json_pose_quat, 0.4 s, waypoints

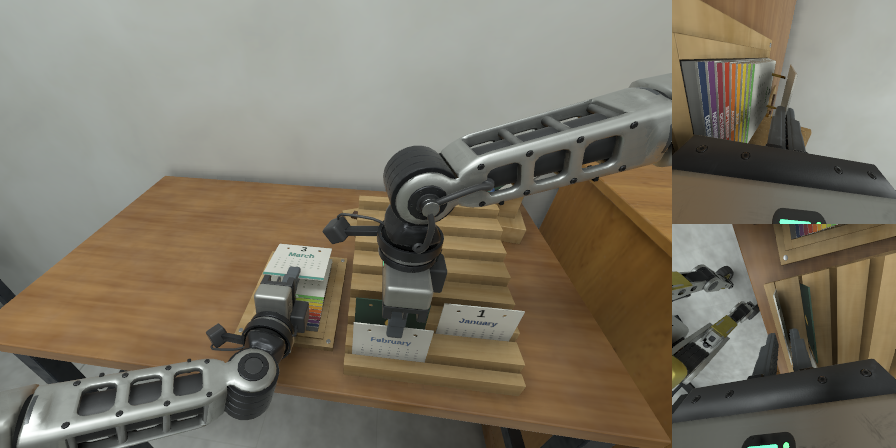R 334 -196 119, -1 0 -100, 88 -47 -1, 18. L 509 -96 73, 87 -47 -14, 13 -7 99, 1. Base. Head -21 37. Camera 122 -31 476, 75 -28 -60, -35 -94 0
{"right": {"position": [0.334, -0.196, 0.119], "rotation": [0.005, -0.856, -0.517, 0.004], "gripper": 0.018}, "left": {"position": [0.509, -0.096, 0.073], "rotation": [0.561, 0.650, 0.387, 0.336], "gripper": 0.001}, "base": [0.000, 0.000, 0.000], "head": [-0.360, 0.642]}

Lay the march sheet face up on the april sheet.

{"right": {"position": [0.333, -0.196, 0.109]}, "left": {"position": [0.509, -0.096, 0.067], "gripper": 0.000}, "head": [-0.358, 0.642]}
